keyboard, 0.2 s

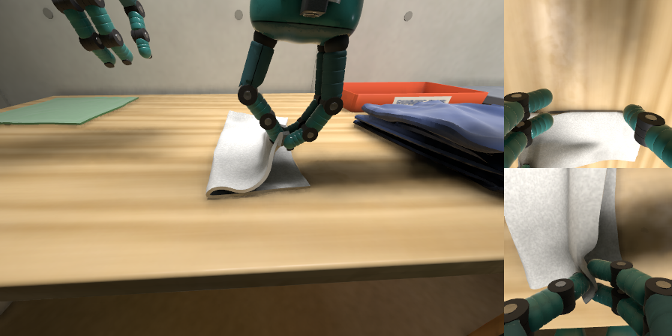R 35 80 204, -8 100 0, 100 8 -4, 0, tips 0 -7 142, 12 7 145, -12 8 145. L -167 -1 307, 14 99 6, -1 -6 100, 60, tips 0 39 146, 12 -38 146, -12 -38 147. Base. Head 0 32. Camera 150, 0 53 85, 100 0 0

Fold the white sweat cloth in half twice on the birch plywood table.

R> a6 r7 w3
